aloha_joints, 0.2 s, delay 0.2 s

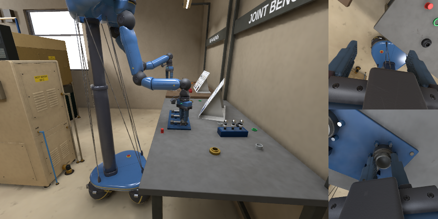R joints 47 7 86 0 -93 -60, 354 -505 54, 0 0 -100, 24 -97 0, 29. L joints 0 30 83 0 -114 0, 601 214 232, 0 0 -100, 0 -100 0, 94. Torso joints 842. Base. Camera -152 -1298 424, 40 86 -31, 91 -42 0
[-0.004, 0.530, 1.454, 0.000, -1.985, 0.004, 1.00, 0.813, 0.116, 1.501, -0.001, -1.615, -1.055, 0.31, 0.842, 0.000, 0.000, 0.000]

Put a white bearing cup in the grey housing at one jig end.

[-0.004, 0.530, 1.454, 0.000, -1.985, 0.004, 1.00, 0.813, 0.116, 1.503, -0.001, -1.616, -1.055, 0.45, 0.842, 0.000, 0.000, 0.000]
